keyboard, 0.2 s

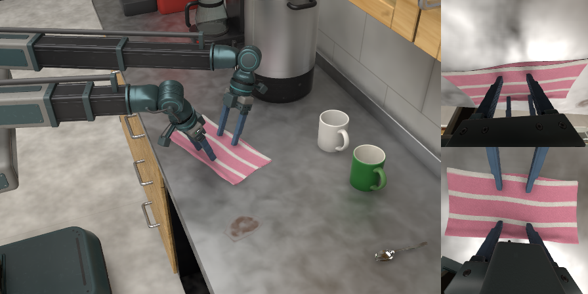R -78 874 1076, 29 93 24, 65 -1 -76, 52. L -14 874 1141, -28 92 -26, 66 -1 -75, 52. Camera 890, -2 62 78, 100 4 0

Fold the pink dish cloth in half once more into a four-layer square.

R> a1 f2 j1 x10 L> a1 f2 s1 i1 l1 x10
